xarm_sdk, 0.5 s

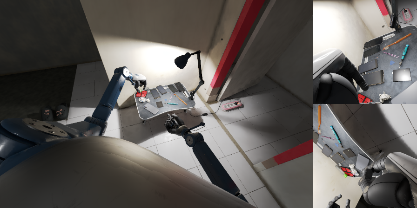R 654 220 488, 44 86 26, 16 21 -96, 0, tips 46 111 134, 40 151 176, 7 57 91, -14 54 83, -31 53 78. L 789 542 463, 4 -3 -100, -96 29 -5, 16, tips 21 -40 177, 21 -92 178, 9 -62 106, -14 -57 94, -30 -56 85. Camera 124 39 1240, 57 30 -76, 47 -88 0
right.set_servo_cartesian([653.7, 219.7, 487.7, -75.0, -2.8, -27.7])
right.set_gripper_position(0)
right.move_thumb(46.4, 110.8, 134.5)
right.move_index(40.3, 151.1, 176.0)
right.move_middle(7.5, 57.3, 90.5)
right.move_ring(-14.0, 53.7, 83.3)
right.move_little(-31.2, 52.8, 77.6)
left.set_servo_cartesian([788.9, 542.0, 463.1, -177.3, -1.3, -107.0])
left.set_gripper_position(99)
left.move_thumb(21.1, -39.8, 176.9)
left.move_index(21.3, -92.3, 177.6)
left.move_middle(8.7, -61.7, 105.9)
left.move_ring(-14.0, -57.2, 94.1)
left.move_little(-30.4, -55.6, 85.0)

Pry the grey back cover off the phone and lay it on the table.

right.set_servo_cartesian([649.8, 227.6, 488.2, -74.9, -0.1, -28.0])
right.move_thumb(46.3, 111.7, 134.7)
right.move_index(41.2, 157.0, 172.6)
right.move_middle(7.5, 57.3, 90.4)
right.move_ring(-14.1, 53.7, 83.2)
right.move_little(-30.9, 52.9, 77.4)
left.set_servo_cartesian([802.4, 543.7, 464.8, -179.1, -0.1, -100.2])
left.set_gripper_position(103)
left.move_thumb(21.1, -39.5, 176.4)
left.move_index(20.8, -93.3, 177.7)
left.move_middle(9.0, -61.5, 105.7)
left.move_ring(-14.1, -57.2, 94.4)
left.move_little(-30.1, -55.2, 84.8)
